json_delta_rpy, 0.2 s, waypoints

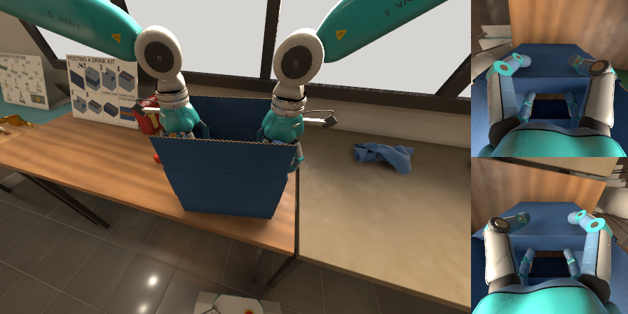R 446 -60 166, 0 0 -100, -69 73 0, 78, tips 0 -45 123, 45 0 123, 0 46 123, -46 0 123. L 455 164 167, 1 0 -100, 72 69 0, 78, tips 0 46 123, 45 0 123, 0 -46 123, -46 0 123. Base. Head 6 44. Camera 158 9 437, 72 7 -69, 10 -99 0

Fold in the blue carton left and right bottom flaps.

{"right": {"position": {"x": 0.8, "y": 2.0, "z": 16.5}, "rotation": {"roll": -0.1, "pitch": 0.1, "yaw": 0.0}, "grip": 0.65, "thumb": {"thumb_x": 0.0, "thumb_y": -1.2, "thumb_z": -0.4}, "index": {"index_x": 2.2, "index_y": 0.0, "index_z": -0.2}, "middle": {"middle_x": 0.0, "middle_y": 4.1, "middle_z": 0.2}, "ring": {"ring_x": -3.7, "ring_y": 0.0, "ring_z": 0.2}}, "left": {"position": {"x": 0.2, "y": -2.1, "z": 16.5}, "rotation": {"roll": 0.1, "pitch": 0.1, "yaw": 0.0}, "grip": 0.64, "thumb": {"thumb_x": 0.0, "thumb_y": -0.2, "thumb_z": 0.4}, "index": {"index_x": 1.3, "index_y": 0.0, "index_z": -0.4}, "middle": {"middle_x": 0.0, "middle_y": -1.9, "middle_z": 0.2}, "ring": {"ring_x": -1.2, "ring_y": 0.0, "ring_z": 0.2}}}
